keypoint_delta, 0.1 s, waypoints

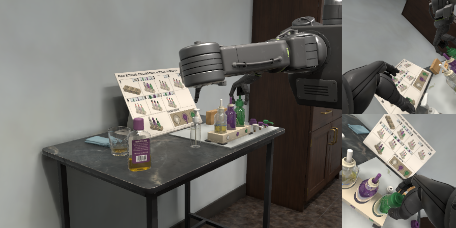R 284 249 1458, 1 100 -2, -74 2 67, 43, tips 13 11 105, 20 67 105, 6 67 106, -8 34 56, -18 33 50. L 84 176 1283, -7 77 64, 9 64 -76, 80, tips 13 7 104, 18 -86 105, 3 -85 106, -11 -86 103, -24 -86 87. Base. Camera 397, 0 20 98, 100 1 0

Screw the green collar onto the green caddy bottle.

R501499498490502491505499517t499499500i500501500m499500500r500500500l500500500 L500500499499497505500502497t501500500i500500500m500500500r500500500l500500500 B500500500
